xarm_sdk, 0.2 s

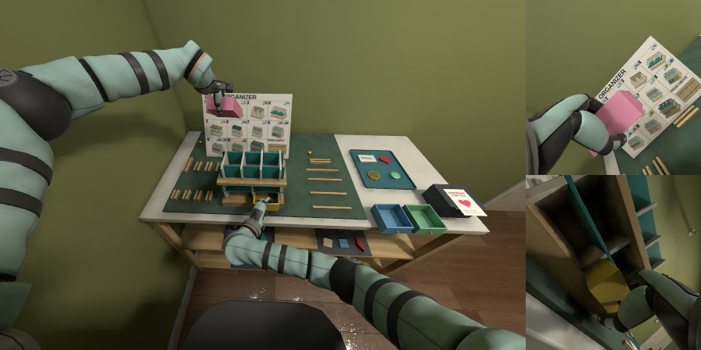R 475 2 848, 56 -41 -72, 71 -21 67, 24, tips 13 21 104, 18 57 105, 3 57 105. L 687 170 1123, 9 1 -100, -100 0 -9, 9, tips 13 -27 103, 18 -49 104, 3 -50 103. Base. Camera 120 4 1414, 68 3 -74, 4 -100 0
right.set_servo_cartesian([474.5, 2.5, 848.4, 137.1, 9.8, 64.5])
right.set_gripper_position(249)
right.move_thumb(12.8, 21.1, 104.2)
right.move_index(17.6, 57.4, 105.4)
right.move_middle(3.4, 57.2, 105.1)
left.set_servo_cartesian([687.0, 169.5, 1122.7, -174.8, 0.3, -90.0])
left.set_gripper_position(100)
left.move_thumb(12.8, -27.3, 103.0)
left.move_index(18.0, -48.7, 104.3)
left.move_middle(3.2, -50.1, 102.8)
base.move(0.0, 0.0, 0.0)

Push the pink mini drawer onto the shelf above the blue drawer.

right.set_servo_cartesian([474.6, 2.8, 852.4, 137.1, 9.8, 64.5])
right.set_gripper_position(323)
right.move_thumb(12.8, 16.7, 104.2)
right.move_index(17.6, 62.2, 105.4)
right.move_middle(3.4, 62.0, 105.1)
left.set_servo_cartesian([686.9, 169.7, 1122.9, -174.8, 0.4, -90.0])
left.set_gripper_position(1)
left.move_thumb(13.2, -36.5, 100.6)
left.move_index(17.8, -46.1, 103.6)
left.move_middle(3.3, -47.2, 102.2)
base.move(-0.2, 0.1, 0.0)
